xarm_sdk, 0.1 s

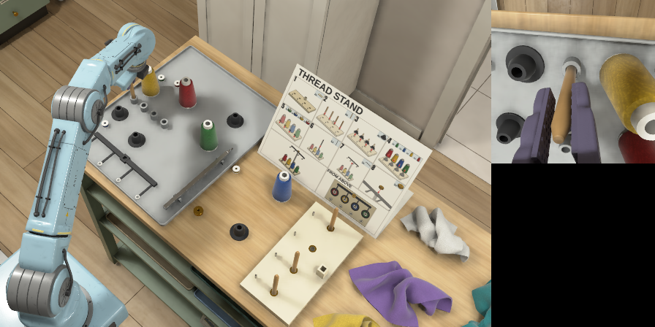R 651 356 97, -6 23 -97, 97 26 0, 16. Base. Camera -21 -639 1464, 42 34 -84, 66 -75 2
arm.set_servo_cartesian([650.7, 356.1, 97.3, -179.9, -13.8, 104.8])
arm.set_gripper_position(193)
base.move(0.0, 0.0, 0.0)

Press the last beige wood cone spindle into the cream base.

arm.set_servo_cartesian([650.5, 356.3, 97.3, -179.9, -13.8, 104.8])
arm.set_gripper_position(0)
